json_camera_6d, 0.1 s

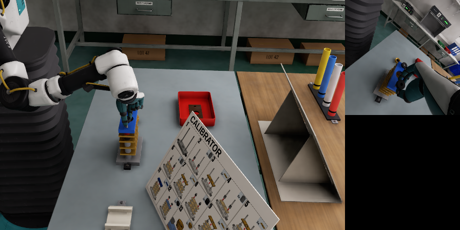R -147 12 1173, -3 81 58, 5 -58 81, 20, tips 15 29 124, 24 64 125, 7 64 125, -10 43 56, -22 41 51. Base. Camera 1683, 3 -81 -58
{"arm": {"position": [-0.147, 0.012, 1.173], "rotation": [-0.998, -0.052, 0.023, 0.049, -0.582, 0.811], "gripper": 0.020, "thumb": [0.015, 0.029, 0.124], "index": [0.024, 0.064, 0.125], "middle": [0.007, 0.064, 0.125], "ring": [-0.010, 0.043, 0.056], "little": [-0.022, 0.041, 0.051]}, "base": [0.000, 0.000, 0.000]}

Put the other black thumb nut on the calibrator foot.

{"arm": {"position": [-0.148, 0.012, 1.177], "rotation": [-0.999, -0.048, 0.015, 0.040, -0.583, 0.811], "gripper": 0.005, "thumb": [0.017, 0.046, 0.119], "index": [0.022, 0.056, 0.123], "middle": [0.006, 0.056, 0.122], "ring": [-0.011, 0.044, 0.055], "little": [-0.021, 0.041, 0.051]}, "base": [0.000, 0.000, 0.000]}
